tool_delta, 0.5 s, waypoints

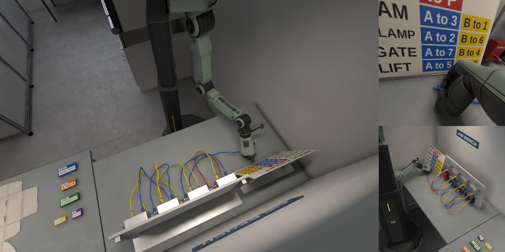R 395 1109 402, 41 91 -2, -15 5 -99, 0, tips 22 42 129, 24 69 131, 8 52 89, -13 49 79. Base. Camera 1968, -1 87 48, 100 1 0

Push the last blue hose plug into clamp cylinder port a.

R506498480496499508500t503522487i504480487m500500492r500500494 B500500500
